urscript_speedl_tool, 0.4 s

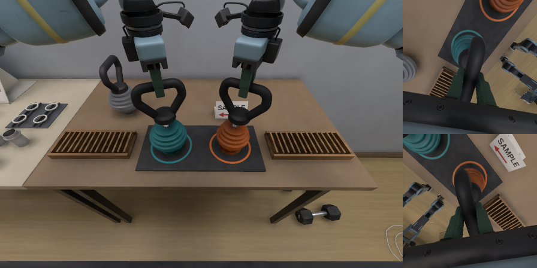R 108 226 333, 2 100 -2, 50 1 87, 22. L -103 224 332, -1 100 -1, 33 0 -94, 22. Base. Head 0 50. Camera 1251, 0 77 64, 100 0 0

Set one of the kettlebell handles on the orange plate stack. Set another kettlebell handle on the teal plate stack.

speedl(in_tool([0.000, 0.000, 0.000, -0.01, 0.00, -0.35]), a=5) # right
rq_move(254) # right
speedl(in_tool([-0.001, -0.004, 0.000, 0.00, 0.00, 0.00]), a=5) # left
rq_move(255) # left
set_base([-0.001, 0.000, 0.000])
set_head([0.00, 0.00])
